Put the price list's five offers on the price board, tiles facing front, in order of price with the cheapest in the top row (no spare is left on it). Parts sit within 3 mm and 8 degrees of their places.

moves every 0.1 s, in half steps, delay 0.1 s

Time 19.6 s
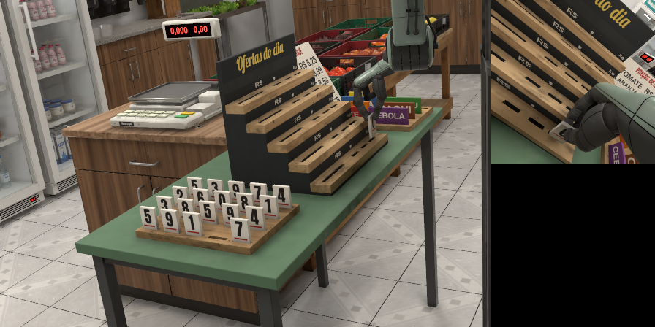C518 R575623702500600500414500552003t520544649i531566651m508567650r486552567e583561607

R500502500
R498504500500502502500
R498506500502504504500
R498508500502504504500
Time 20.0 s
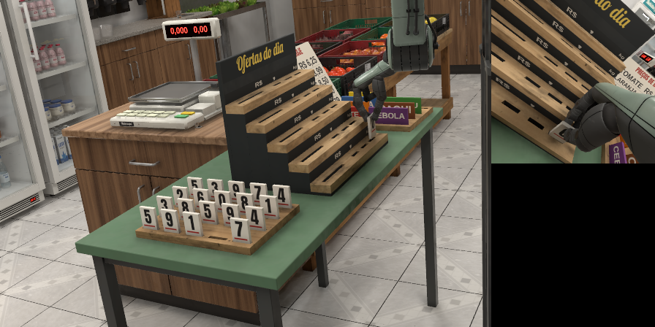C518 R575624702498600500415498553003t520544649i531566651m508567650r486552567e583561606

R498506500502504502500
R500504500502504502500
R500502500
hold
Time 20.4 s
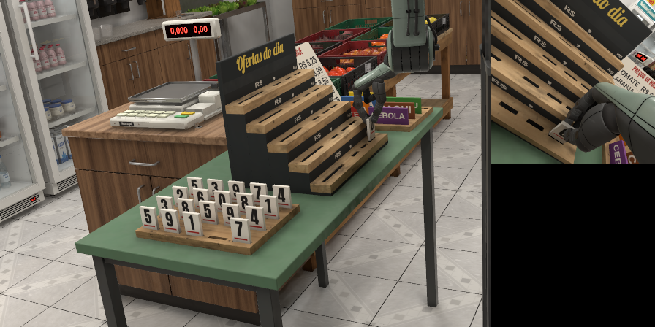C518 R575625702497600502416497555003t520544649i531566651m508567650r486552567e583562605

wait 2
R500502500
hold
R500502500
R500504500
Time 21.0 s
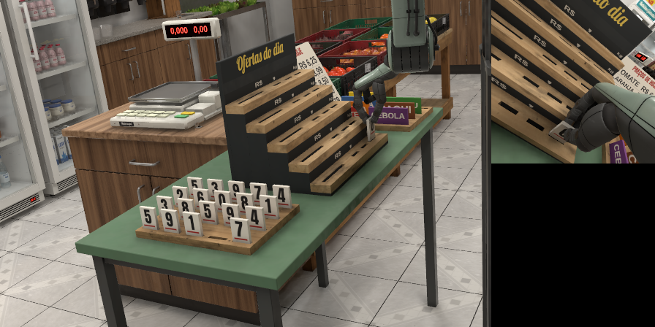C518 R575626702497600502416496555003t520544649i531566651m508567650r486552567e583561605

R500506500
R500506500
R498506500
R498506500
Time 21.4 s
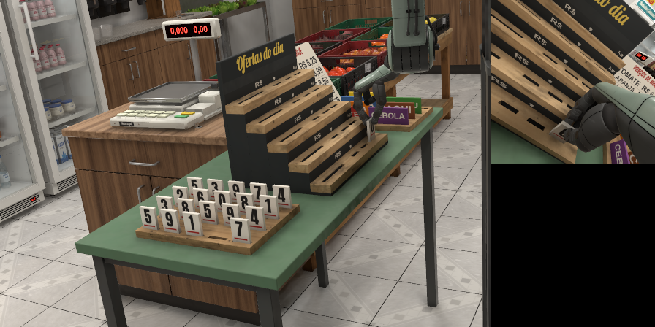C518 R575627702497600502416497555003t520544649i531566651m508567650r486552567e583561606

R500504498
R500502498
hold
hold
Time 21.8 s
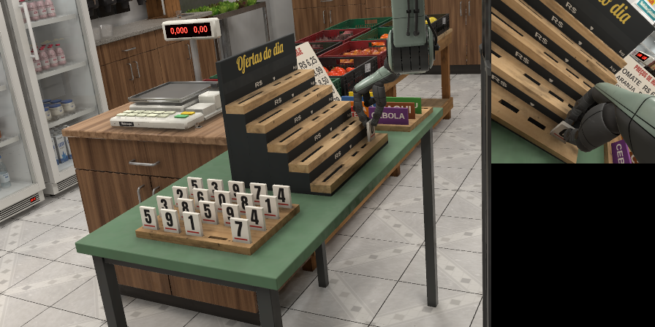C518 R575628702497600502416496555003t520544649i531566651m508567650r486552567e583561605

R500500500t501507498i499496498m500498499
Rt501500500i500499500m500499500
Rt500499500i500501500m500501500
hold
Rt500499500i500501500m500501500
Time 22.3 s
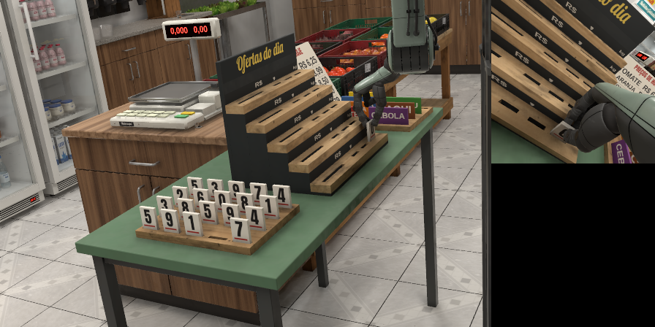C518 R575628702497600502416496555006t520542649i531567651m508568650r486552567e583561605

R500500500i500501500m500502500
Rt500496500i500504500m500504500
Rm500505500
Rt500498500m500505500
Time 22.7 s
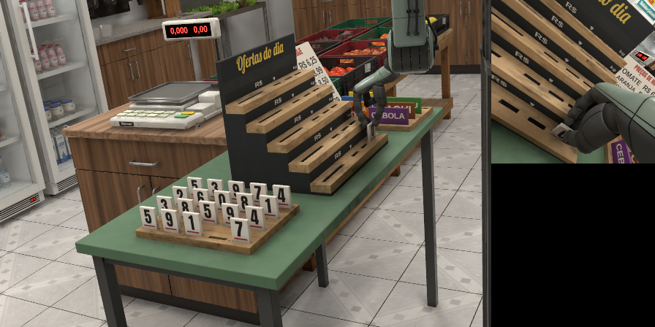C518 R575628702497600502416496555012t520539649i531570651m508570649r486552567e583561606

Rt500501500m500505501
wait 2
R500498500
R500492498m500504502
R500486498
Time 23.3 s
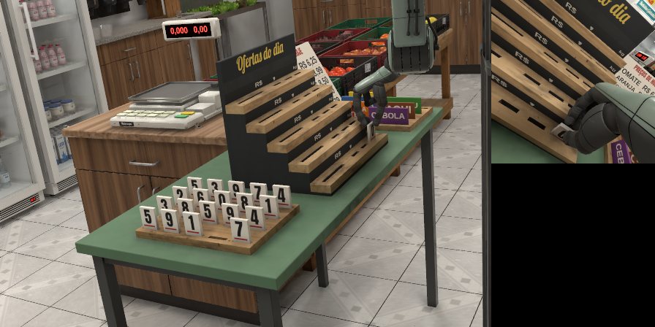C518 R575627702497600502416496555013t520540649i531571651m508573650r486552567e583562605

R500482498i500501500m500499500r500499502
R502482498i500502499r501497507
R504484498m500498499r501497508
R502490500r501498508
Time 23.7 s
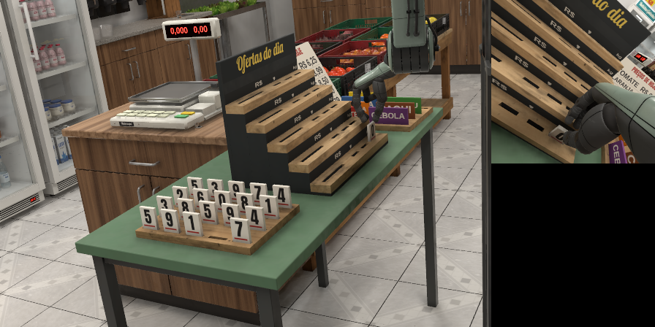C518 R575623702497600502416496555014t520540649i531572650m508574650r486550572e582562605

Rr500499506
hold
hold
R500496498502502500500t500496500i500503500m500503500
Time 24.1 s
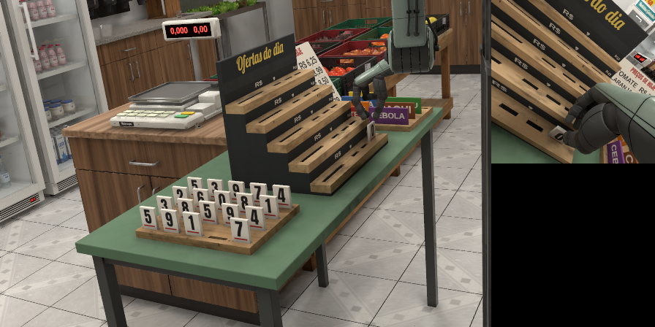C518 R575623702497600502416497555014t520540649i531573650m508573650r487548579e582562605

R497490494502506500500t500493500i500506500m500507500
R491486489500508500500i500506500
R482484484500512500500
R471482475500516500500
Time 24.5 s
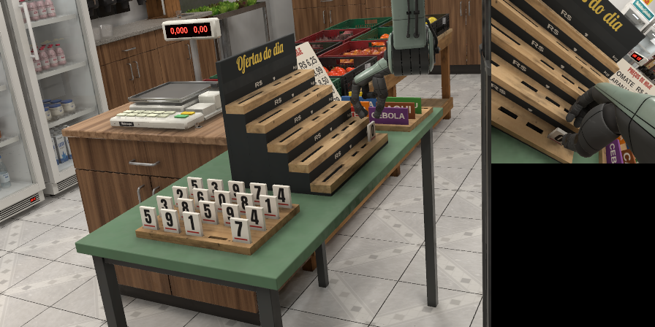C518 R574620700497600502419496559026t520534649i531579650m508580650r487548579e581563600

R463480468498518498500t500499500r500500501
R454478460498520498500
R445478453500520498500
R438480448500522498500
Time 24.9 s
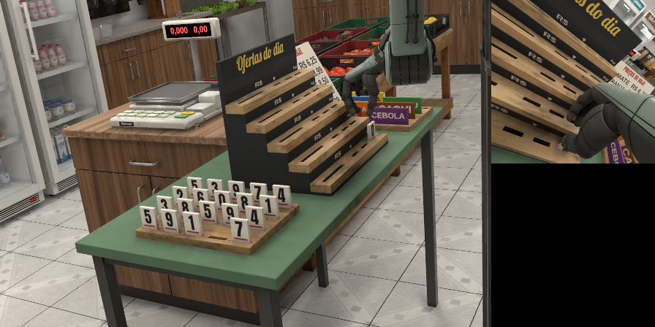C518 R565616693498600502429498570028t520533649i531580650m508580650r487548580e576567586

R432480447498526498500
R430476445498526496500
R432474445498526496500
R432476445498526498500
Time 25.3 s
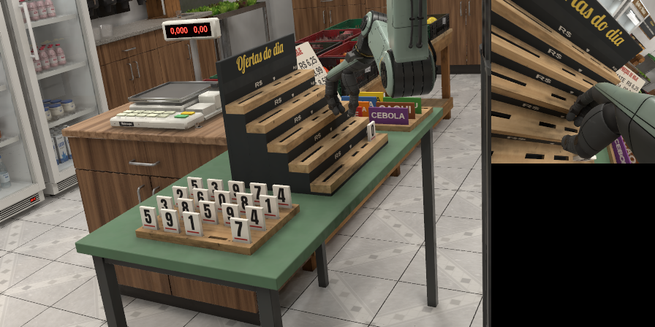C518 R551611680502600501443500582028t520533649i531580650m508580650r487548580e573568571

R430476445498526498500
R432478445498526498500
R436480446498524500500
R438482444498524500500
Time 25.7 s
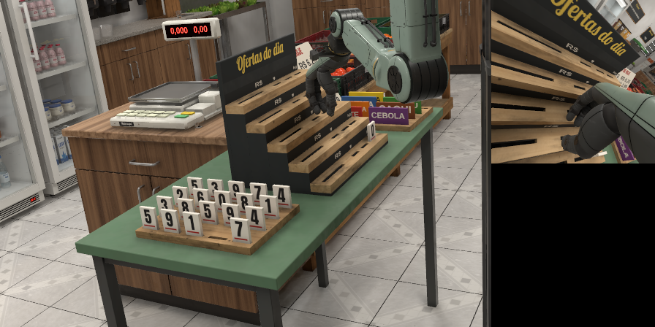C518 R536606668504600499461502592028t520533649i531580650m508580650r487548580e577567562

R442484444496522500500
R444486441496522500500
R445486437498520500500
R447488435498520502500
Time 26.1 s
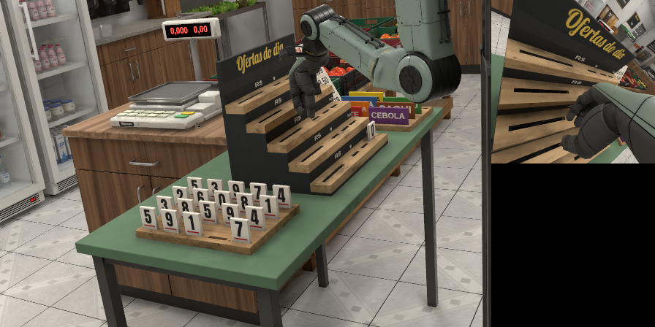C518 R523602655504600497478503598028t520533649i531580650m508580650r487548580e581567561

R449492433498520502500
R449494431498518500500
R449498431498518500500
R447504431496520502500
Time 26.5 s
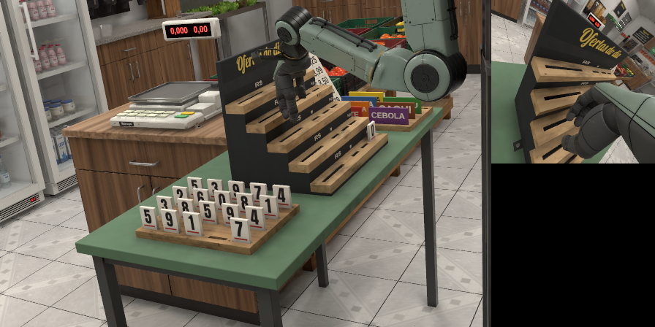C518 R512600640503600498493502600028t520533649i531580650m508580650r487548580e584567565

R443510429496520502500
R439514430498520500500
R437520434498518500500
R435526438498518502500
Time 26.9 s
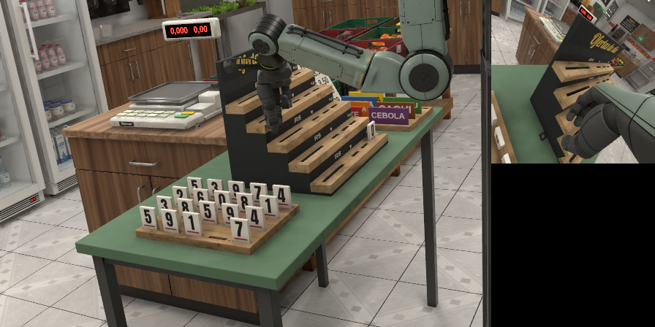C518 R500602625502600498508502600028t520533649i531580650m508580650r487548580e577568570

R434530442498518502500
R432532447498518500500
R432534449498518500500
R432536447498518502500
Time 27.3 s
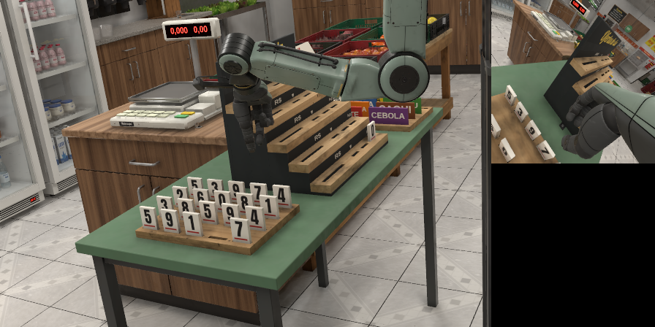C518 R485609612501600499522501597028t520533649i531580650m508580650r487548580e563567572

R434538446498518502500
R438538448500518502500
R443536454500518500500
R448530459498516500500
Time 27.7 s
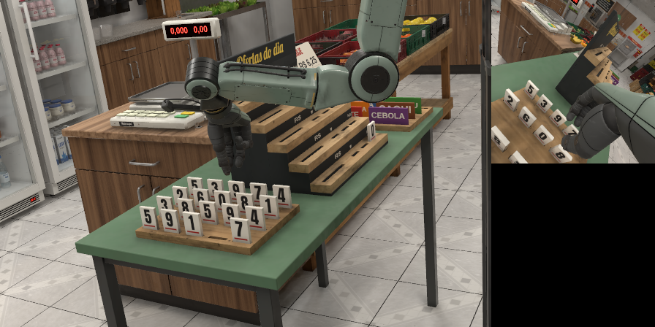C518 R471617600500600500536500593028t520533649i531580650m508580650r487548580e547564571

R454526464498514502500
R465524469500514502500
R473522477500512500500
R478520482498510500500
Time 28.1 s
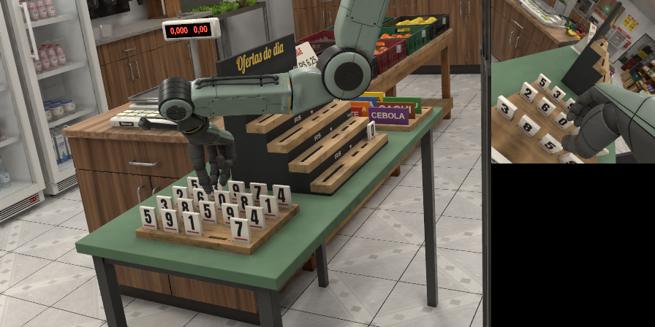C518 R462623593499600501547500588028t520533649i531580650m508580650r487548580e536561569

R487518489498508500500
R493514495500506500500
hold
hold
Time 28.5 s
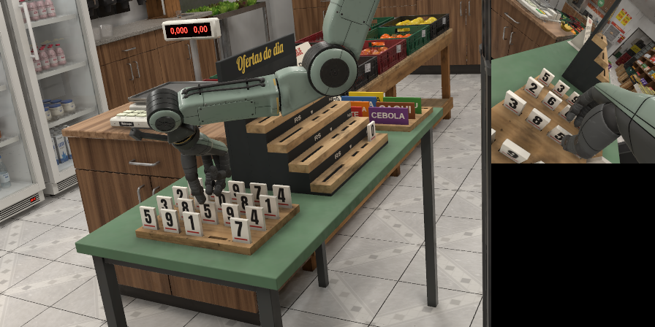C518 R460627591500600501552500586028t520533649i531580650m508580650r487548580e532559568

R500504502
R500508502
R498510500500502500500
R498512498
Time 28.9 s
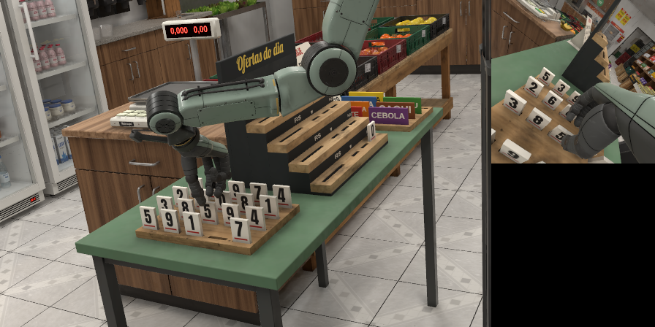C518 R460628591500600500552500586028t520533649i531580650m508580650r487548580e531559568

R500514498500502500500
R500514498
R500512500502502500500
R500510500
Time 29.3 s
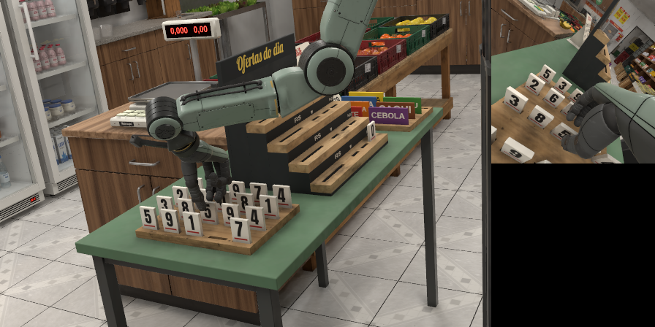C518 R459631590500600501553499585028t520533649i531580650m508580650r487548580e530558568

hold
hold
hold
Rt500504500i500497500m500497500
Rt500506500i500496500m500495500
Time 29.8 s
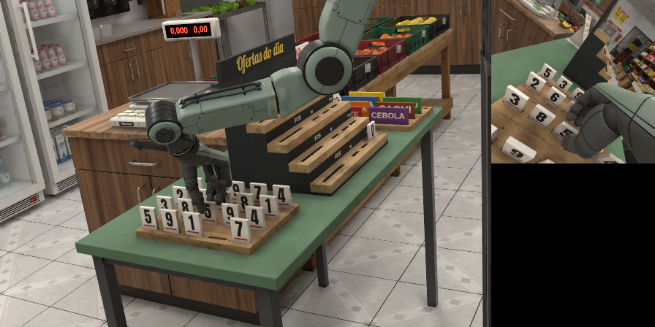C518 R459632591500600501553499585027t520533649i531579650m508580650r487548580e530558568

Ri500496500
Rt500505500i500495500m500495500
Rt500505500i500495500m500495500
Rt500505500i500495500m500495500
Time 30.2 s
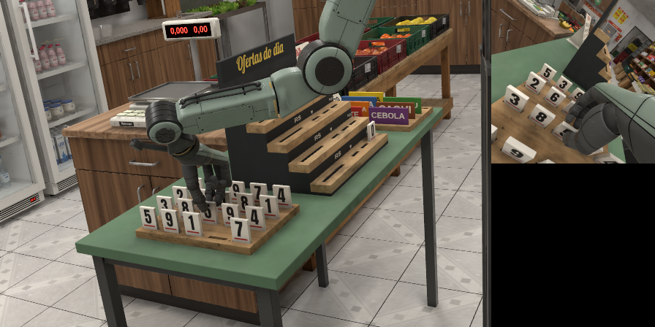C518 R459632591500600501553499585013t520540649i531573650m508573650r487548580e530558568

Rt500505500i500495500m500495500
Rt500505500i500495500m500495500
Rt500505500i500495500m500495500
Rt500502499i500499499m500499499
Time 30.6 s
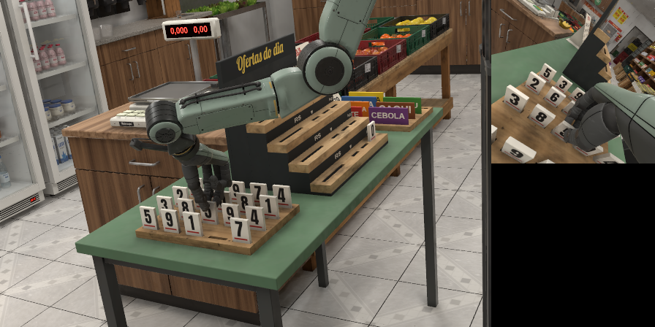C518 R459632591500600501553499585005t520544650i531568650m508568650r487548580e530558568

Rt500507497i499498499m500498498r500500498
Rt501512495i499496498m500496497r500500496
Rt501514495i499494498m500494497
Rt501512496r500500496
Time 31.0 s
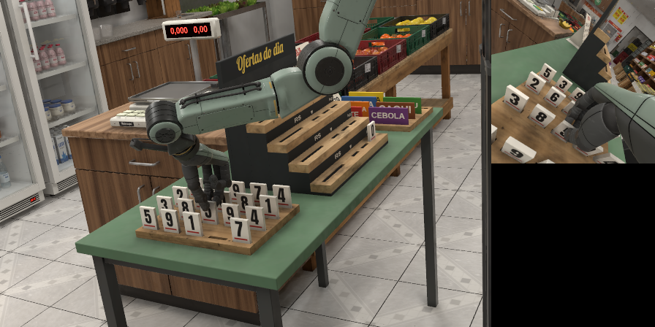C518 R459632591500600501553499585003t520546648i531568650m508568649r487548577e530558568

Rr500500497
Rr500500497
Rr500501497
hold
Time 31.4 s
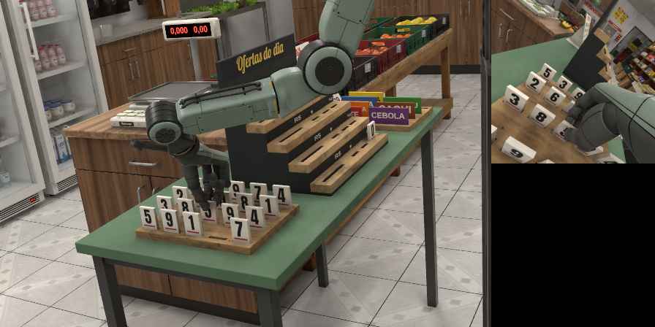C518 R459632591500600501553499585003t520546648i531568650m508568649r487548573e530558568

Rr500501497
R500496500
R500490500r500501497
R498486502
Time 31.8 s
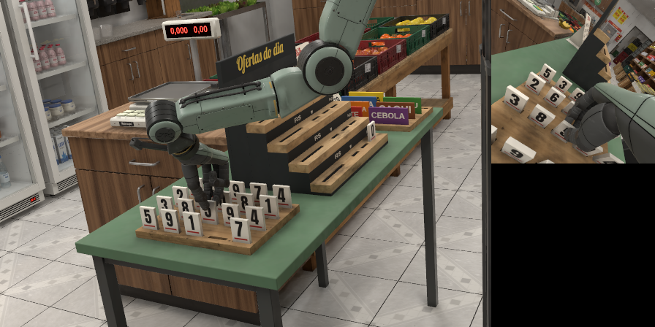C518 R459631591500600501553499585003t520546648i531568650m508568649r487550569e530558568

R498486502
R500482502500498500500r500502499
R504476502500494500500
R507470505500490500500
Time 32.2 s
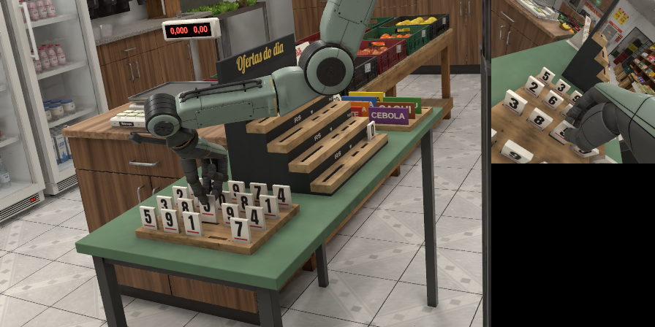C518 R460627591500600501551499586003t520546648i531568650m508568649r487552568e532559568

R513466509498486500500
R520462518498482502500
R527458527498478502500
R538456536498476500500
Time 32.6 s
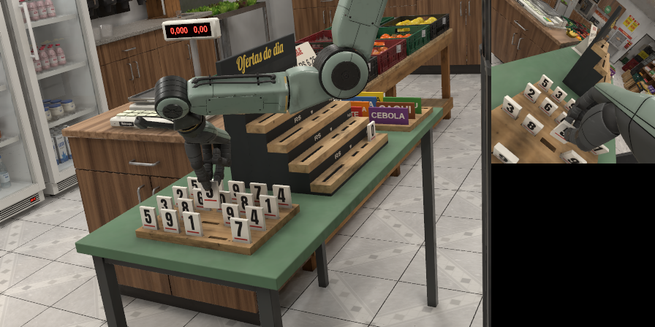C518 R464618595499600500539501592003t520546648i531568650m508568649r487552568e541563570

R547454543498474500500
R553454551498474500500
R560456554498476500500
R564462556500478500500
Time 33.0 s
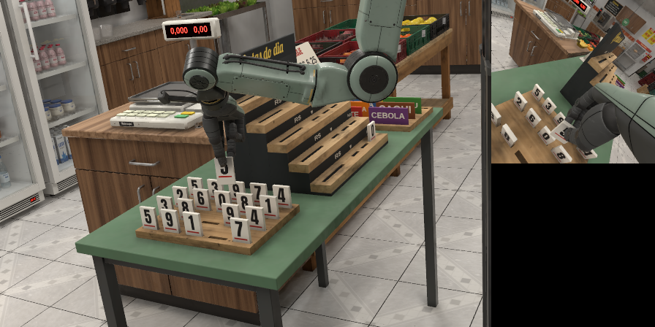C518 R475608605498600497521503598003t520546648i531568650m508568649r487552568e557566572

R568468555500478500500
R568472557500480500500
R566476560500482498500
R562480560500482498500
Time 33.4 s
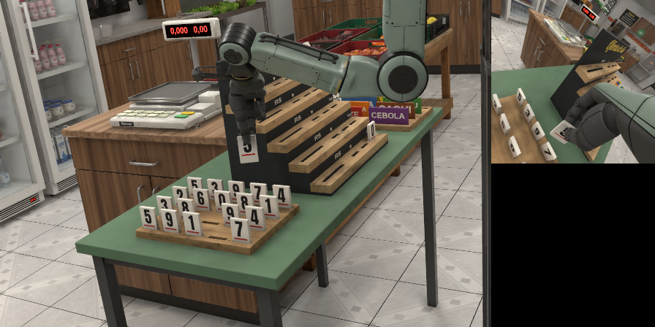C518 R490601618499600495505505600003t520546648i531568650m508568649r487552568e572568572

R561482562502482498500
R563484562502482498500
R561486564500482500500
R559490562500482500500
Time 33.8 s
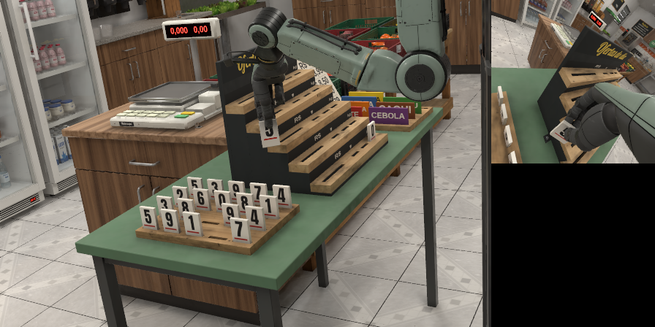C518 R503598632501600494491506599003t520546648i531568650m508568649r487552568e581567567

R558492560502482498500
R556496557502482498500
R554498557502480500500
R554500555502480500500
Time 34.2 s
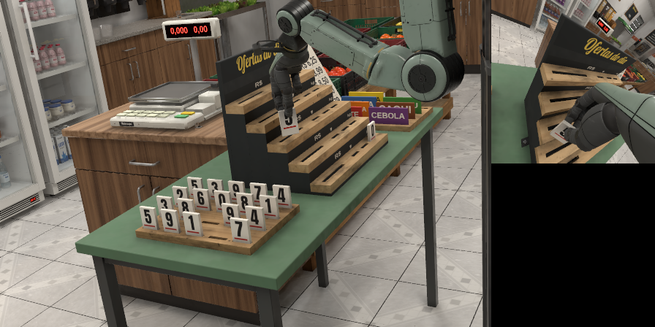C518 R516597645502600494476506597003t520546648i531568650m508568649r487552568e582567562

R558502552502482500500
R557508550502480500500
R559514548502478500500
R563518544502478500500
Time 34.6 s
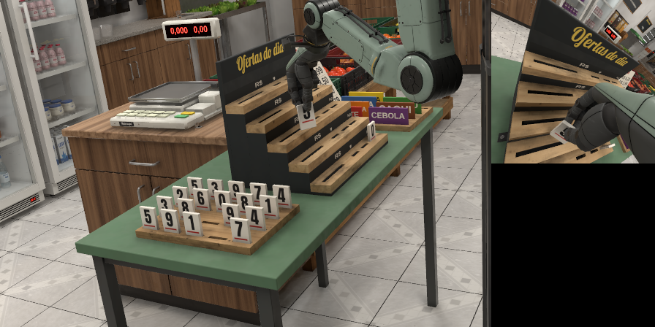C518 R528598656502600495461506592003t520546648i531568650m508568649r487552568e579567560

R565520542504478502500
R567522541504478502500
R569526543504476502500
R569530547504474502500
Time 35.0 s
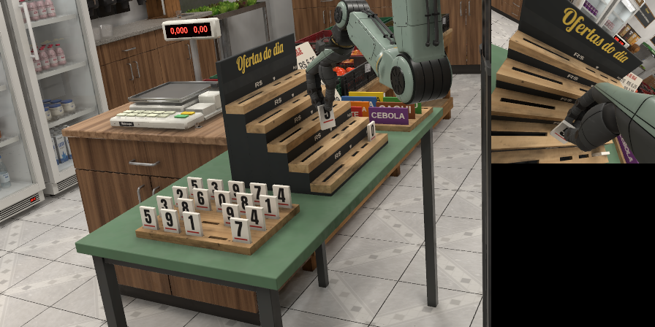C518 R543603666501600497445503584003t520546648i531568650m508568649r487552568e575567562

R571532549504474502500
R568534553504474502500
R562536556502476502500
R554534553502478502500t502511497i498493498
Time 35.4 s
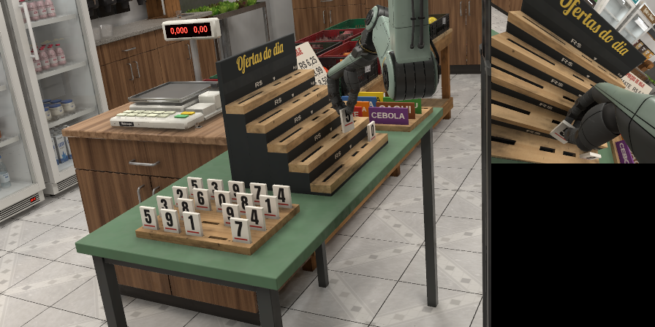C518 R557611677499600500430499571003t520546648i531568650m508568649r487552568e574568574

R543532548502478502500
R532534539502482502500
R526534534502484502500
R519532524502488502500
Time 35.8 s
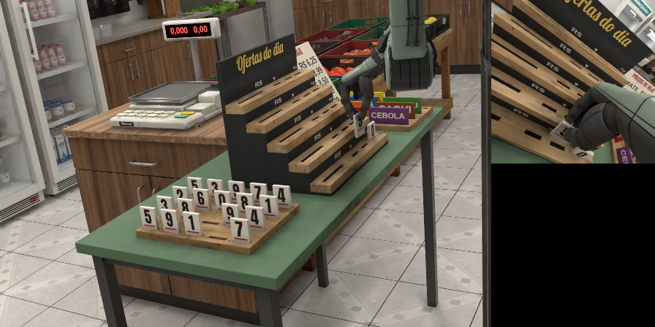C518 R565619687497600501420497560003t520545649i530568650m508568649r487552568e577566587

R514528515502490500500
R507522507502492500500
R502516502500496500500
R502510500500498500500
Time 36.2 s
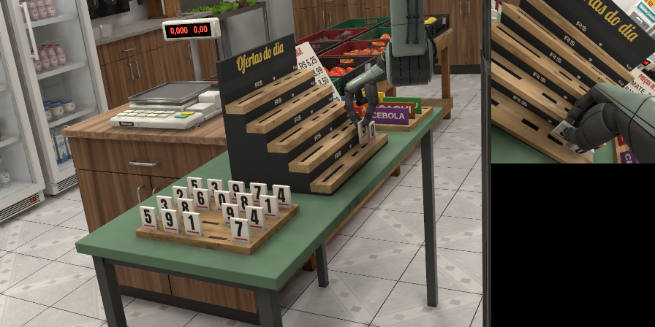C518 R567624689496600501417496555003t520545649i530568650m508568649r487552568e578566591

hold
hold
R500500502500498500500
R502502502498496502500
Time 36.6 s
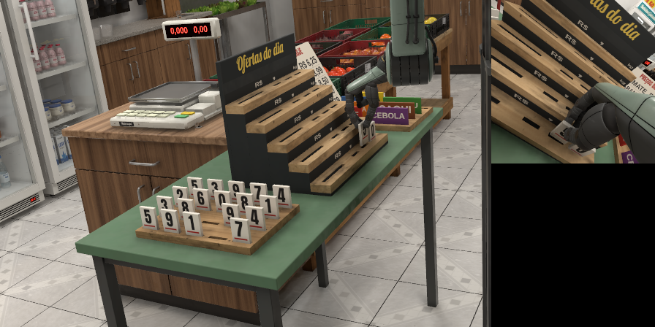C518 R567624689496600501416496554003t520545649i530568650m508568649r487552568e578566592

R504504502496494502500
R502504500498494502500
R500502500498496502500
hold
